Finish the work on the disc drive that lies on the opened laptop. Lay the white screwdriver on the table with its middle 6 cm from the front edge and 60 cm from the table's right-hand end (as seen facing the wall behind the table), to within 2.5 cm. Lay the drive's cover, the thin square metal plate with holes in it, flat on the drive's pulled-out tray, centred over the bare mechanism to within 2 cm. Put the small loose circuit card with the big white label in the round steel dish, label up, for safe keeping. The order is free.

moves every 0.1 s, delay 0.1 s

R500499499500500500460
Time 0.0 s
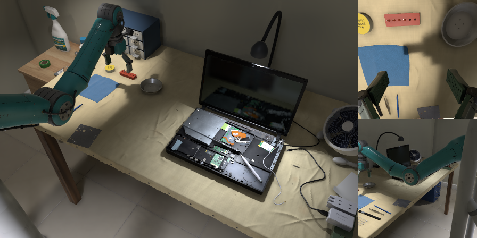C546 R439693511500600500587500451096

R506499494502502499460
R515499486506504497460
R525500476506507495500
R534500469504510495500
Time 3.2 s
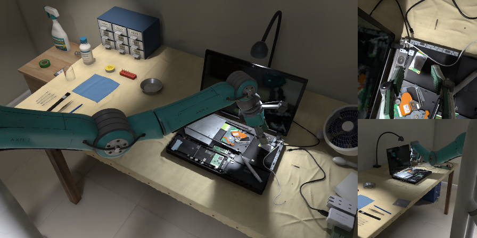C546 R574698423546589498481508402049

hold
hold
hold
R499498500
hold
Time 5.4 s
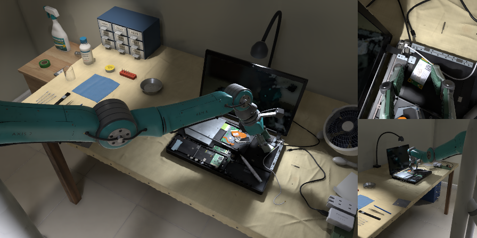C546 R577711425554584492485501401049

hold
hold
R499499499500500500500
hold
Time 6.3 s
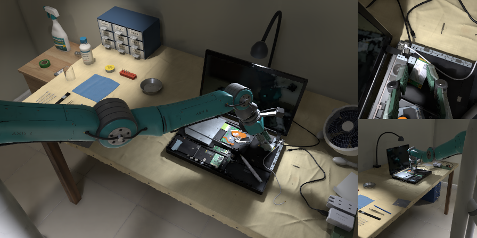C546 R578711425554584492485500401033

R495503496501483500500
R495503496501483500500
R494502497500483500500
R494502497500483500500
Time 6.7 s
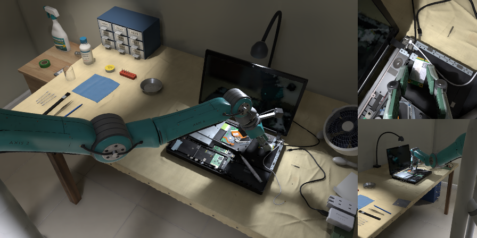C546 R576711425555584505508500400032

R495502497500483500500
R495502497500484501512
R496502497500490501500
hold
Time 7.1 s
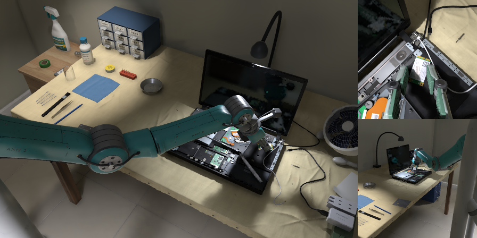C546 R575711424552584518532500405032

R498502499
R499501500500501500500
R499499499500507500500
R499496499500514500500
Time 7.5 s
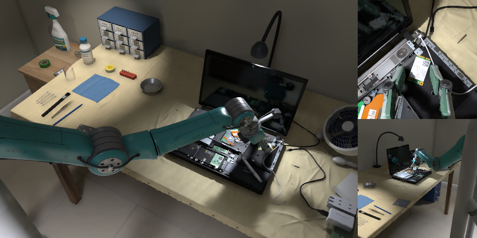C546 R574711424552584519534500406044

R499494500500517500500
R500492501500517500500
R499491500500517500500
R498490499500517500500
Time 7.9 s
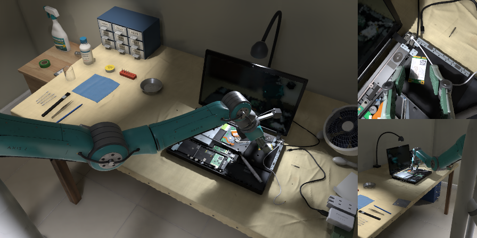C546 R574710424554584507512500401044

R498492499500516500500
R499494500500514500500
R499495501499509500500
hold
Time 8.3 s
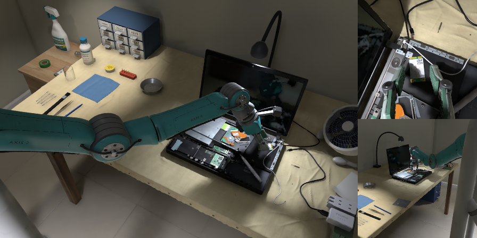C546 R574707424554584494488501401044

hold
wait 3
R499498499
R499498498
hold
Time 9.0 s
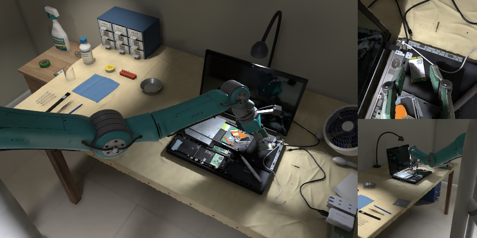C546 R574707424554584492485500401044

hold
hold
R503501500501495502496
R507504500501491504500
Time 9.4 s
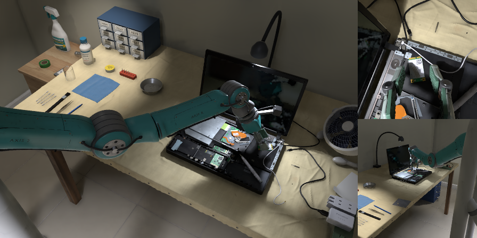C546 R574707424554584492486500401044

R506505499501492503500
R502506501500495502506
R501506500500497501500
R500506499
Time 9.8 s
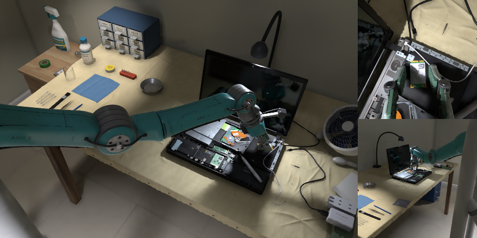C546 R577710424550586498496500400040

R499504499
hold
R499502499500500500490
R499502499500500500490
R499502499500500500490
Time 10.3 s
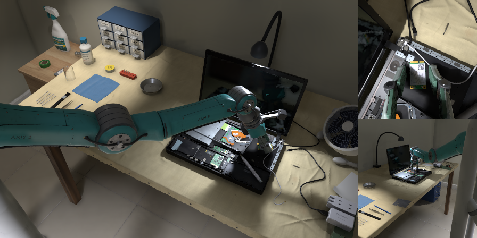C546 R577711424550586499497500400040

hold
R498503499500500500496
hold
hold
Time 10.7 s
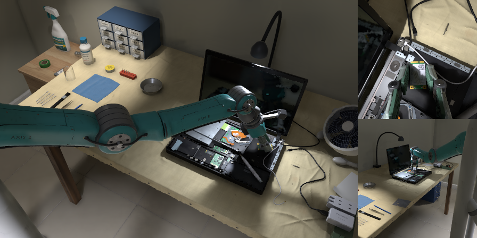C546 R577711424551586499497500400029

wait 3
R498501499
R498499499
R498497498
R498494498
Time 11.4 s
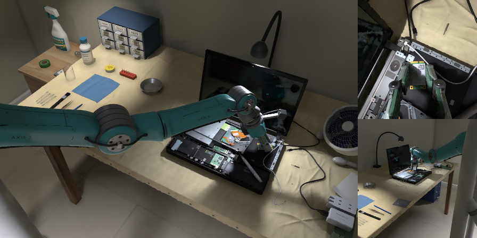C546 R577711424550586499497500400029

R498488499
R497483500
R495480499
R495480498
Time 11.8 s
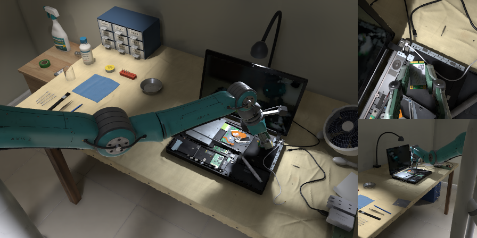C546 R576706423550586499497500400029

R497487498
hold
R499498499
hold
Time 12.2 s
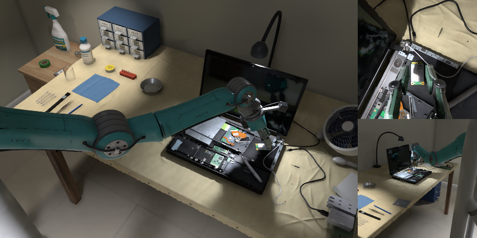C546 R575702423550586499497500400029

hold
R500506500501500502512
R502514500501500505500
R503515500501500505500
